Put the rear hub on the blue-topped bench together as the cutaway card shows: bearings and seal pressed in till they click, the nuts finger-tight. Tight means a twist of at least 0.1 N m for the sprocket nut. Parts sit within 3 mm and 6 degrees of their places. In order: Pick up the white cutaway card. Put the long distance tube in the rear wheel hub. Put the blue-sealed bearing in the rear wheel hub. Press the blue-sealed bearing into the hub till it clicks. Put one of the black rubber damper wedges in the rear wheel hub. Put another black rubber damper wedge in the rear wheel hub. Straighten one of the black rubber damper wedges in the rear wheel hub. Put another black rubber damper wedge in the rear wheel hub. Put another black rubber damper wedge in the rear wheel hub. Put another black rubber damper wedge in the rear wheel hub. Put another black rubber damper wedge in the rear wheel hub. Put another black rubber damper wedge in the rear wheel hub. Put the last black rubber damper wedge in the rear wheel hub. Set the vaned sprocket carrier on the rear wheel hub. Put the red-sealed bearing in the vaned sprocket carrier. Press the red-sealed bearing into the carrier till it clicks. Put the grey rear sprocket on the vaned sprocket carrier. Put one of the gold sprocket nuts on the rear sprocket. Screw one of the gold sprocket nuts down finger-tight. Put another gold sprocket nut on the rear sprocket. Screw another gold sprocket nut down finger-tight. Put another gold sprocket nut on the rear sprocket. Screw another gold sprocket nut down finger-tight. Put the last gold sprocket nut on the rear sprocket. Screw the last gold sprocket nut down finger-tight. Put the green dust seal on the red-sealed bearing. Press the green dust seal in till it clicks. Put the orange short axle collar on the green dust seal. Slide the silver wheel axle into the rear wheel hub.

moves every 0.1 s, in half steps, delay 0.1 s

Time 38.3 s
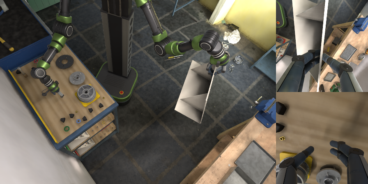C563 R379808394500600500415500553041t500470645i512529646m488528647e392734483 L626707390521597491590477462000t500506645i512492646m488492646e560720446

B503506500
B509516500
B516527499
B522538499
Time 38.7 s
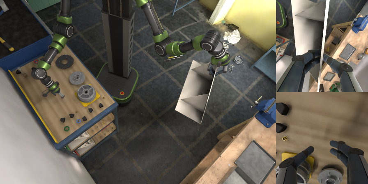C563 R382808390501600499415501553041t500470645i512529646m488528647e397734478 L629706386521597491590477462000t500506645i512492646m488492646e565720440

B526546499
B529552499
B531555499
B531555499
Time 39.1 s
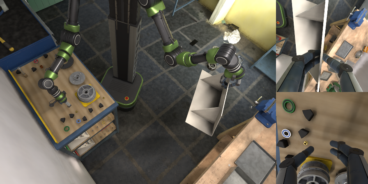C563 R399808370500600500415500553041t500470645i512529646m488528647e413734460 L647708365521597491590477462000t500506645i512492646m488492646e581720422

B529551499
B525546499
B521539499
B517529499
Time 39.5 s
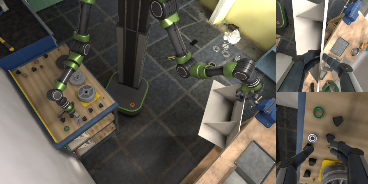C563 R414808354500600500415500553041t500470645i512529646m488528647e428734444 L662708348521597491589477461000t500506645i512492646m488492646e596720405

B511518500
hold
hold
hold
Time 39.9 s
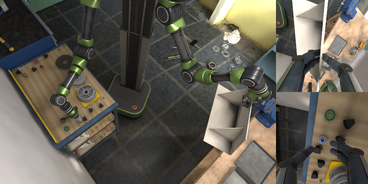C563 R418808350500600500415500553041t500470645i512529646m488528647e432734440 L665708344521597491589477461000t500506645i512492646m488492646e599720400

hold
hold
hold
hold
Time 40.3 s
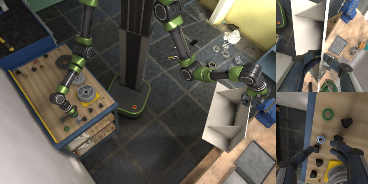C563 R417808350500600500415500553041t500470645i512529646m488528647e432734439 L665707344521597491589477461000t500506645i512492646m488492646e599720400

hold
hold
hold
hold
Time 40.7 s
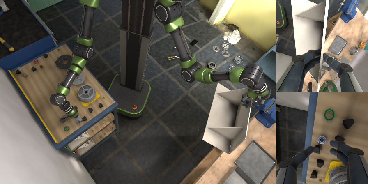C563 R418808350500600500415500553041t500470645i512529646m488528647e432734439 L665707344521597491589477461000t500506645i512492646m488492646e599720400

hold
R504514499
R507528496500498500500
R507540496
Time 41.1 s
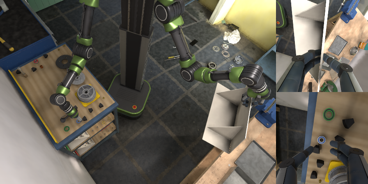C563 R418810350500600500415500553041t500470645i512529646m488528647e431733438 L665707344521597491589477461000t500506645i512492646m488492646e599720400

R506538498
R502526501
hold
hold
